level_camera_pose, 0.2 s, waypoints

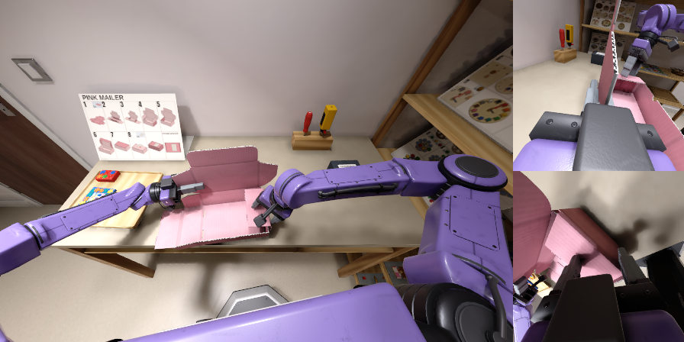R 28 529 266, -29 94 19, 79 35 -50, 71. L -196 487 349, 97 -1 22, 22 3 -97, 7. Base. Camera 617, 0 77 64, 100 0 0
R507632317471594519579535450071 L451622337597499522522503403007 B500500500

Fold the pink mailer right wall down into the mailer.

R506633317470594519579535450070 L451622337597499522522502403000
